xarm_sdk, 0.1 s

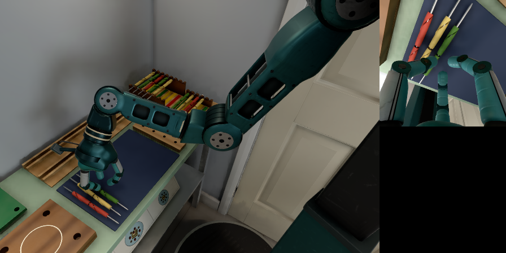R 329 344 51, 0 0 -100, 39 -92 0, 22, tips 0 -20 153, 17 10 152, -17 10 152. Base. Camera -108 453 653, 54 -50 -67, -60 -79 10
arm.set_servo_cartesian([329.5, 343.9, 51.4, 179.8, -0.2, 22.7])
arm.set_gripper_position(129)
arm.move_thumb(0.0, -19.6, 152.5)
arm.move_index(16.6, 9.6, 152.1)
arm.move_middle(-17.0, 9.8, 152.4)
base.move(0.0, 0.0, 0.0)

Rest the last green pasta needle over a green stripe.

arm.set_servo_cartesian([330.3, 343.9, 50.3, 180.0, -0.1, 22.7])
arm.move_thumb(0.0, -19.8, 152.3)
arm.move_index(16.6, 9.8, 152.1)
arm.move_middle(-17.0, 10.0, 152.4)
